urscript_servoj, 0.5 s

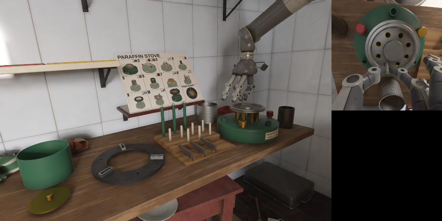R joints 16 51 27 66 -41 80 -125, 745 -4 172, -2 6 -100, -35 93 6, 5, tips 0 -14 175, 30 95 176, 0 14 178, -30 94 176. Torso joints 805. Base. Camera -77 487 355, 96 -12 -25, -14 -99 -6
servoj([0.2849, 0.8954, 0.4704, 1.1553, -0.7239, 1.4003, -2.1730])
rq_move(247)
set_thumb([0.000, -0.014, 0.175])
set_index([0.030, 0.095, 0.176])
set_middle([0.000, 0.014, 0.178])
set_ring([-0.030, 0.094, 0.176])
set_torso([0.805])
set_base([0.000, 0.000, 0.0000])

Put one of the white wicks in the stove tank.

servoj([0.2851, 0.9023, 0.4696, 1.1606, -0.7218, 1.3851, -2.1658])
rq_move(255)
set_thumb([0.000, -0.006, 0.172])
set_index([0.030, 0.095, 0.177])
set_middle([0.000, 0.000, 0.172])
set_ring([-0.030, 0.095, 0.176])
set_base([0.000, 0.000, -0.0004])
